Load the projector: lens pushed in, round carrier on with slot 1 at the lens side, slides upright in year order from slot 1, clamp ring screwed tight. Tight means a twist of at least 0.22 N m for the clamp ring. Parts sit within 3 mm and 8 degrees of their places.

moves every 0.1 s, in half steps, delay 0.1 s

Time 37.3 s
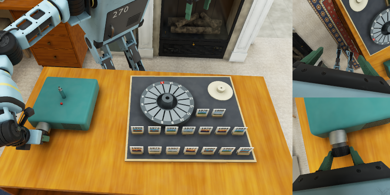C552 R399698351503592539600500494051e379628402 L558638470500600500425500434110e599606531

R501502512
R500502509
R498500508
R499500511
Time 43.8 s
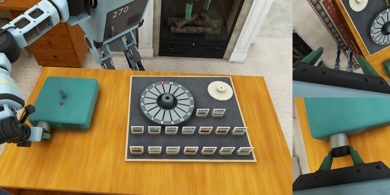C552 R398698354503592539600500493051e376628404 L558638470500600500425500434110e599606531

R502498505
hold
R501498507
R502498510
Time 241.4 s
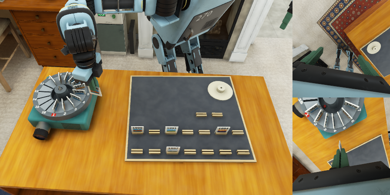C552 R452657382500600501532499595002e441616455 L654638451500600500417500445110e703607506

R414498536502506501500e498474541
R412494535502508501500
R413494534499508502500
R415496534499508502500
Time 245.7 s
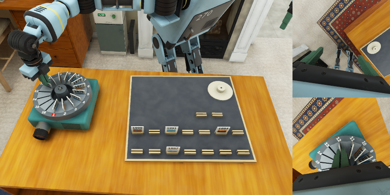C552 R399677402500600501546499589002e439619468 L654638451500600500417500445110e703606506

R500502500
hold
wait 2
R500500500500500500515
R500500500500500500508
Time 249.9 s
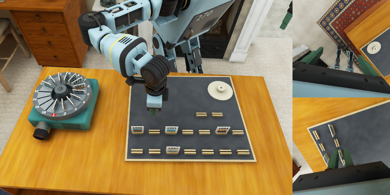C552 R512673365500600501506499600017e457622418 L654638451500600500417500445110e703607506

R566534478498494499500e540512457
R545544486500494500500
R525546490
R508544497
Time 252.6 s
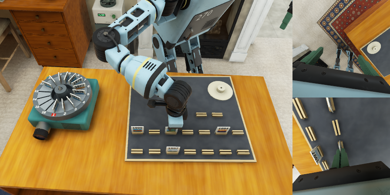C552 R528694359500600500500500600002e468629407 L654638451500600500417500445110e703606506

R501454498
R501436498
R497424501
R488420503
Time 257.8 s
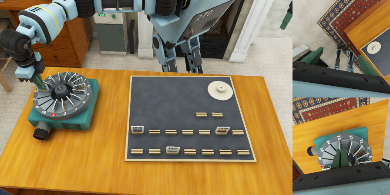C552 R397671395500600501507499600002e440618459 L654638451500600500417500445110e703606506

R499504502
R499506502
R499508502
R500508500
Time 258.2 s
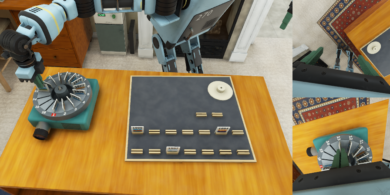C552 R397672396500600501507499600002e440618459 L654638451500600500417500445110e703606506

R501512503
R501512503
R499512502
R500496500
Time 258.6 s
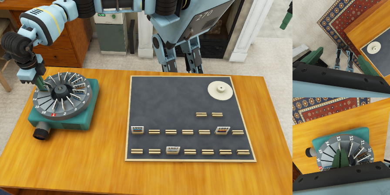C552 R397674396500600500507500600002e440619460 L654638451500600500417500445110e703606506

hold
hold
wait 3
R499502502
R499506502
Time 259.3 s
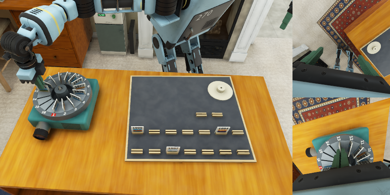C552 R397673396500600501507499600002e440618460 L654638451500600500417500445110e703606506

R500508500
R500508500
R500508500
R499510502
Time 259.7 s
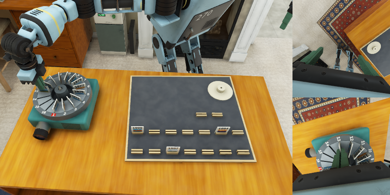C552 R397675396500600501507499600002e440619460 L654638451500600500417500445110e703606506

R501510503
R501510503
R499508502
hold
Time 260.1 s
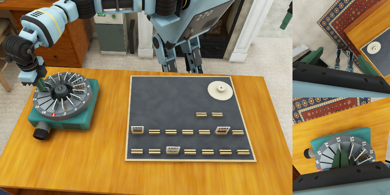C552 R397677396500600500507500600002e440619460 L654638451500600500417500445110e703606506

hold
hold
R500502500500500500514
R500502500500500500508
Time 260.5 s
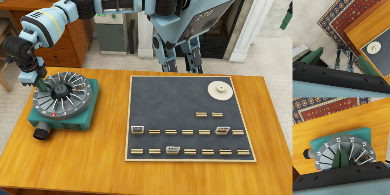C552 R397677396500600500507500600002e440620460 L654638451500600500417500445110e703606506

R500500500
hold
hold
hold
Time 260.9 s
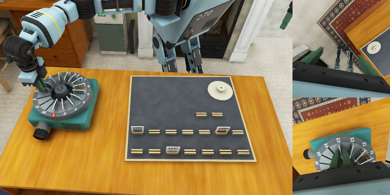C552 R397677396500600500508500600010e440620460 L654638451500600500417500445110e703606506

hold
R500490500
R503476499
R504460500
R507448499
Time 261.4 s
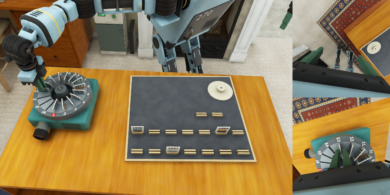C552 R397675396500600500507500600010e440619460 L654638451500600500417500445110e703606506

R521446497e501486507
R539456492500500500504
R560474487
R577488484
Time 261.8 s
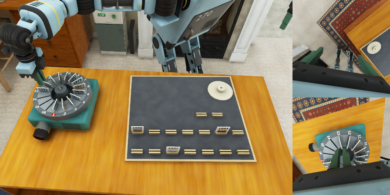C552 R401664395500600500507500600014e440615462 L654638451500600500417500445110e703607506

R587498480501498498500
R590502479e498504508
R593502478
R592498480
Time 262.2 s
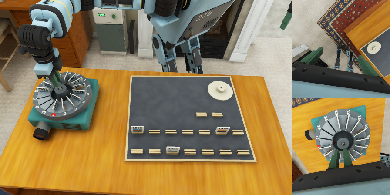C552 R419663391500600501507499600014e440614465 L654638451500600500417500445110e703607506

R593500482500498500500
R596502484e501506489
R595504482
R592504480501500498504
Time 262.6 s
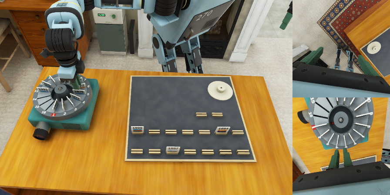C552 R440663387499600500506500600014e440614464 L654638451500600500417500445110e703607506

R590506479501498498500
R589506481
R589504481e504508460
R589504481
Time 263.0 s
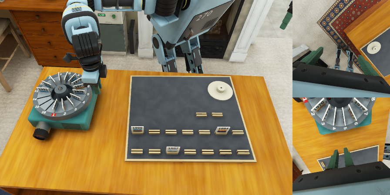C552 R459664383500600501505499600018e441614457 L654638451500600500417500445110e703607506

R588506483
R589508485500498500500
R591506486
R592508484
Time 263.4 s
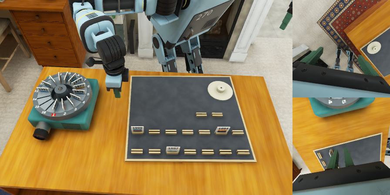C552 R479665380499600501505499600018e443616447 L654638451500600500417500445110e703606507

R591510482
R590514479501498498500
R593514478
R594514476498498499500
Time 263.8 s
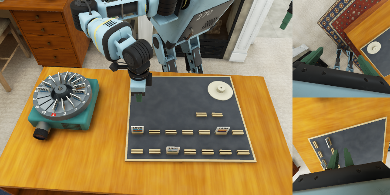C552 R498667376500600501504499600018e448617433 L654638451500600500417500445110e703606507

R592514475
R589514476
R589510476500498500500
R589508476
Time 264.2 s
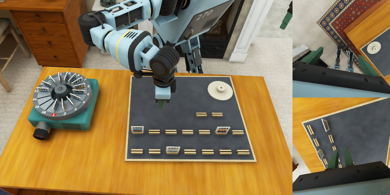C552 R518670371500600500503500600018e458621418 L654638451500600500417500445110e703606507

R588510478
R587512480e564512444
R589512481
R592510480498498499500
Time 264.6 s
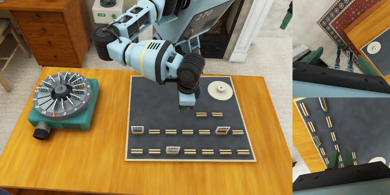C552 R538673366500600501502499600018e471625404 L654638451500600500417500445110e703606507

R593510482
R591508482
R592508480500498500500
R592510480e584504467
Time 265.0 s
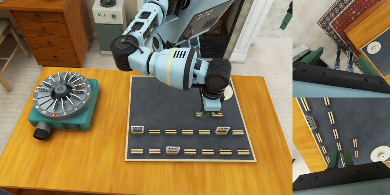C552 R558675362500600500501500600018e488628394 L654638451500600500417500445110e703606507

R581518484
R564530486
R543542489
R525548494
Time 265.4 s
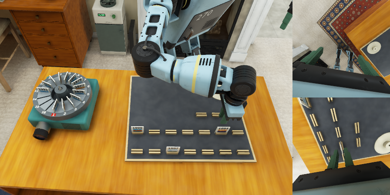C552 R575679359499600501500499600018e505630389 L654638451500600500417500445110e703606507

R512542499
R504528502
R500514500
hold
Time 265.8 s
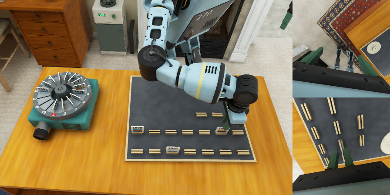C552 R578687358499600501500499600018e508634389 L654638451500600500417500445110e703606507

R500500500
hold
R500500500500500500503
R501506503
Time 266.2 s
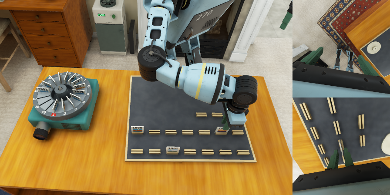C552 R578688358500600500500500600019e508634389 L654638451500600500417500445110e703606507

R501512503500500500492
R501520503
R499522502500500500491
R497520501
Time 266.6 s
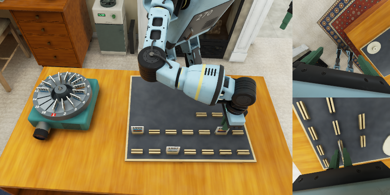C552 R579691359500600500500500600011e508635389 L654638451500600500417500445110e703606507

R498514499
hold
hold
R500500500498500499489
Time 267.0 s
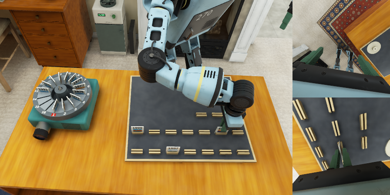C552 R578693359500600500500500600011e508636389 L654638451500600500417500445110e703606507

hold
hold
hold
R500492500
R500480500
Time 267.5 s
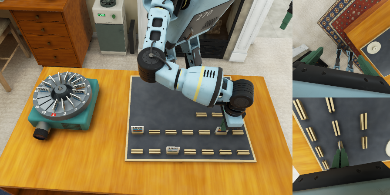C552 R578693359500600499500501600002e507636389 L654638451500600500417500445110e703606507

R502458501
R503440499
R500428500
R493426501502500501500
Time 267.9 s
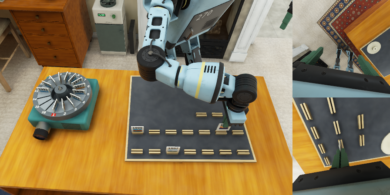C552 R578685359500600499500501600002e507633389 L654638451500600500417500445110e703606507

R476432504502498501500
R457446506
R435466511500496500500
R420480515500496500500
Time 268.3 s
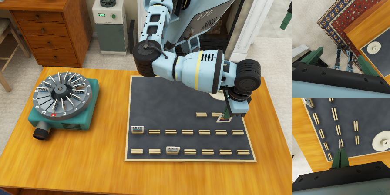C552 R574671359500600500499500600002e503628389 L654638451500600500417500445110e703606507

R412486517500496500500
R411486519502496501500
R411490519502496501500
R412494517502496501500
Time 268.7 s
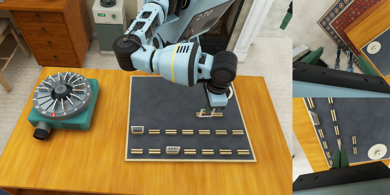C552 R555667363500600500496500600002e487626395 L654638451500600500417500445110e703606507

R412494513500496500500
R409490509500494500500
R408488511
R408486516502496501500
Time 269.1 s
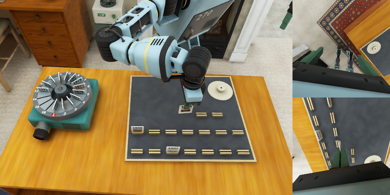C552 R536665366500600500493500600002e471624405 L654638451500600500417500445110e703606507

R407486518502496501500
R406490519500494500500
R406492519
R405492518500496500500e455490567
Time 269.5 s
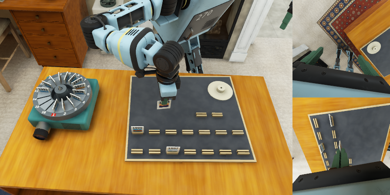C552 R516663369500600500489500599002e457621418 L654638451500600500417500445110e703606507

R406494515502494501500
R408496511
R408490511500496500500e472492558
R407488513499496502500
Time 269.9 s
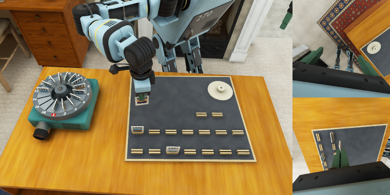C552 R496661372500600501486500599002e448618432 L654638451500600500417500445110e703607506

R407488513499496502500
R407492513500496500500e481498549
R409494514500494500500
R411494515
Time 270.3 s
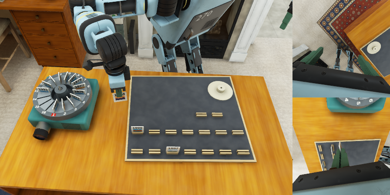C552 R473659375501600500482500598002e442617446 L654637451500600500417500445110e703605507

R410496517501496503500
R408492516500496500500
R406494519500496500500e495500533
R407496522500496500500
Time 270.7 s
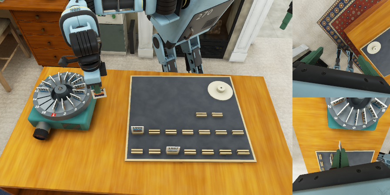C552 R456658378500600500479500598002e441616453 L654638451500600500417500445110e703606507

R408496520501494503500e499482526
R407494518
R408498516499496502500
R411500515500496500500
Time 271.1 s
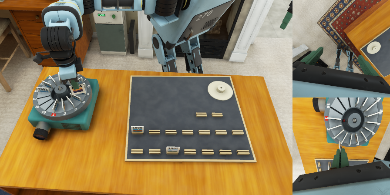C552 R436657382500600501476499597002e440614458 L654638451500600500417500445110e703606506

R410500517500496500500
R410498517500494500500
R411496515
R413500514501496503500
